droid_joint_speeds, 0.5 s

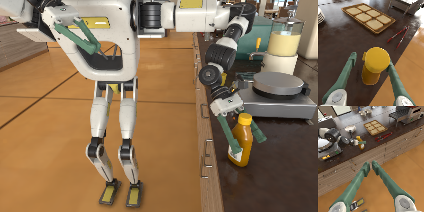R joints 150 12 -101 111 -31 -3 -50, 506 175 368, 27 75 -61, 94 -34 0, 7. L joints 126 87 -120 115 -34 -52 -47, 564 657 90, 64 47 -61, 59 -81 0, 94. Torso joints 455. Camera 1143 458 515, -88 -12 -47, -13 99 -2

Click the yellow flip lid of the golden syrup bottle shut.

[0.00, 0.00, 0.00, 0.00, 0.00, 0.00, 0.00, 0.29, 0.15, 0.39, 0.31, 0.56, -0.62, 0.04, 0.14, 0.25, 0.000]
